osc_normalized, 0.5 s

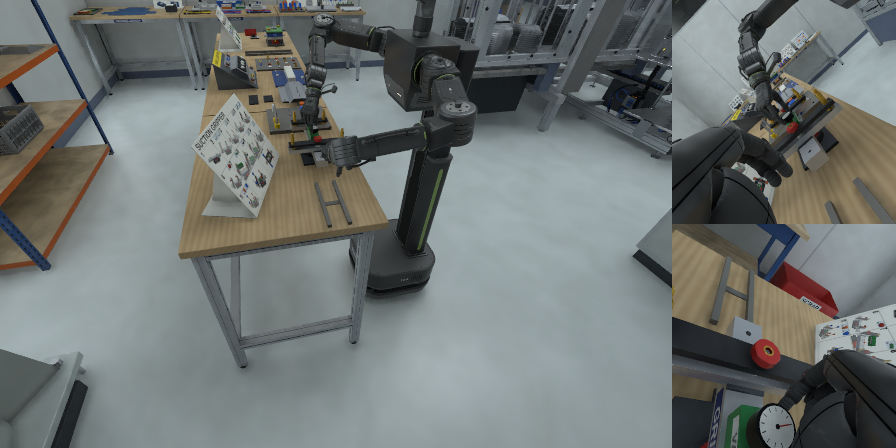R 446 -28 1015, -3 1 -100, 51 86 0, 25, tips 12 13 105, 13 65 106, 5 38 57, -8 35 52, -18 34 48. L 445 355 1070, 0 -34 -94, -1 94 -34, 52, tips 13 -7 105, 20 -71 106, 6 -72 105, -9 -34 55, -18 -33 50. Base. Camera 655 1177 1595, -19 -71 -67, -97 23 2

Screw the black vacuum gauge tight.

[0.000, 0.000, 0.000, 0.000, 0.000, 0.000, 0.89, -0.032, 0.095, -0.001, 0.044, -0.096, -0.009, 0.000, 0.000, 0.000, 0.000, 0.000, 0.000, 0.000, 0.000, 0.000, 0.000, 0.000, 0.000, 0.000, 0.000, 0.000, -0.29, 0.000, 0.000, 0.000, 0.000, 0.000, 0.000, 0.000, 0.000, 0.000, 0.000, 0.000, 0.000, 0.000, 0.000, 0.000, 0.000, 0.000, 0.000]
